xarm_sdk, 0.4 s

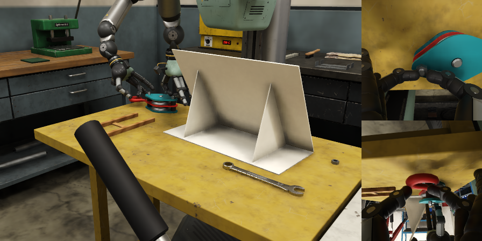R 386 -180 904, -23 65 -72, -94 -35 -2, 24, tips 0 -25 142, 23 86 141, 0 17 143, -23 85 141. L 286 -23 918, 1 0 -100, 27 -96 0, 9, tips 0 16 127, 23 -88 141, 0 -10 127, -23 -79 145. Base. Camera 864 1139 1263, -44 -84 -32, -89 46 0
right.set_servo_cartesian([385.8, -180.0, 904.3, -178.8, 43.6, -68.9])
right.set_gripper_position(162)
right.move_thumb(0.0, -25.0, 142.0)
right.move_index(23.0, 86.2, 140.7)
right.move_middle(0.0, 16.7, 143.1)
right.move_ring(-23.0, 85.2, 141.4)
left.set_servo_cartesian([285.9, -23.3, 918.4, 179.7, -0.2, 15.7])
left.set_gripper_position(58)
left.move_thumb(0.0, 15.8, 127.5)
left.move_index(23.0, -88.1, 140.7)
left.move_middle(0.0, -10.5, 127.4)
left.move_ring(-23.0, -78.7, 144.7)
base.move(0.0, 0.0, 0.0)

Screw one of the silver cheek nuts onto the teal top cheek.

right.set_servo_cartesian([381.2, -182.6, 891.1, -180.3, 43.1, -69.5])
right.set_gripper_position(23)
right.move_thumb(0.0, -19.1, 142.9)
right.move_index(23.0, 93.7, 135.2)
right.move_middle(0.0, 11.0, 142.9)
right.move_ring(-23.0, 94.2, 135.4)
left.set_servo_cartesian([287.8, -23.7, 914.3, 179.9, -0.1, 8.6])
left.set_gripper_position(0)
left.move_thumb(0.0, 11.7, 126.5)
left.move_index(23.0, -89.8, 139.8)
left.move_middle(0.0, -4.9, 126.0)
left.move_ring(-23.0, -77.7, 144.7)
base.move(0.1, 0.0, 0.0)
